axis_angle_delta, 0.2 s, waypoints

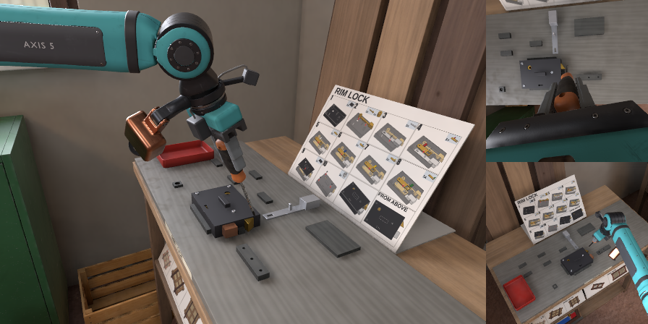R 687 -148 214, 36 7 -93, 21 -98 1, 33. Camera 464 -708 478, 37 84 -41, 92 -40 0

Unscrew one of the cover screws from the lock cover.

position: 1.1 2.8 0.5; rotation: -0.23 0.95 0.23 8.4; gripper: 2.3
